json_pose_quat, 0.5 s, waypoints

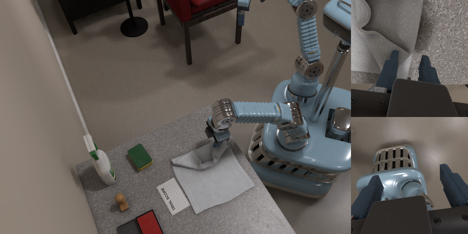R 425 -202 961, 0 0 -100, 0 -100 0, 94. L 367 500 959, 17 -3 -98, 67 -73 14, 35. Camera 166 1154 2188, 26 -48 -84, -94 -34 -10
{"right": {"position": [0.425, -0.202, 0.961], "rotation": [0.000, 1.000, 0.000, -0.001], "gripper": 0.094}, "left": {"position": [0.367, 0.500, 0.959], "rotation": [0.046, 0.928, 0.363, 0.074], "gripper": 0.035}}

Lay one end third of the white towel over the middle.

{"right": {"position": [0.424, -0.202, 0.961], "rotation": [0.000, 1.000, 0.000, 0.000]}, "left": {"position": [0.367, 0.501, 0.940], "rotation": [0.055, 0.929, 0.361, 0.056]}}
